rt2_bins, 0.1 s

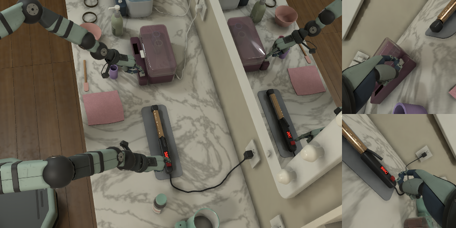R 698 -153 63, 18 0 -98, 98 0 18, 0, tips 28 66 79, 24 92 102, 5 33 54, -8 31 50. L 677 292 54, 17 0 -98, -98 0 -17, 0, tips 27 -65 79, 24 -92 102, 4 -34 54, -8 -32 49. Camera 460 -652 1461, 21 44 -87, 97 -22 12

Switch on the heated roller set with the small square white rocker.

0 128 128 128 128 128 128 255 128 128 128 128 128 128 128 128 128 128 128 128 128 128 126 128 128 128 255 128 128 128 128 128 128 128 128 128 128 128 128
